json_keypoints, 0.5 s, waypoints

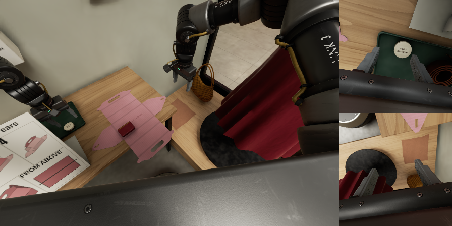R 579 -132 134, 0 0 -100, 81 59 0, 80. L 485 445 67, 0 -1 -100, -58 81 -1, 68. Base. Camera 119 -9 599, 54 -7 -84, -13 -99 0
{"right": {"points": [578.7, -131.6, 253.8, 539.0, -161.4, 133.7, 619.6, -102.3, 134.0]}, "left": {"points": [484.7, 445.8, 187.0, 459.2, 480.8, 66.8, 510.2, 409.3, 67.2]}, "base": [0.0, 0.0, 0.000]}

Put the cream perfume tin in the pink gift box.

{"right": {"points": [579.0, -131.6, 253.6, 539.3, -161.4, 133.4, 619.9, -102.3, 133.7]}, "left": {"points": [476.2, 463.1, 187.4, 451.0, 498.4, 67.2, 501.9, 427.0, 67.5]}}
